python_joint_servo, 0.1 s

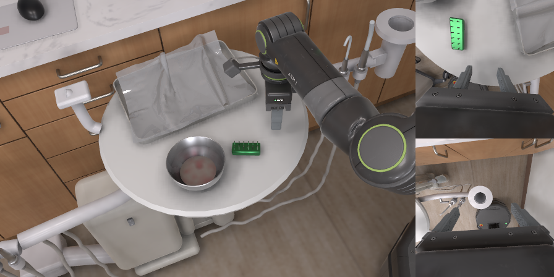R joints 60 -22 55 -5 -112 29, 595 75 233, 0 0 -100, 0 -100 0, 110. L joints 0 48 88 48 -88 66, 390 520 49, 0 0 -100, 92 -39 0, 52. Torso joints 808. Camera -106 781 746, 57 -13 -81, -34 -93 -10
right.servo_j([1.047, -0.382, 0.957, -0.094, -1.955, 0.505])
right.gripper.move(0.110)
left.servo_j([-0.008, 0.836, 1.543, 0.831, -1.541, 1.148])
left.gripper.move(0.052)
torso.move(0.808)

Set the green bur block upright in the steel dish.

left.servo_j([-0.010, 0.843, 1.541, 0.839, -1.539, 1.146])
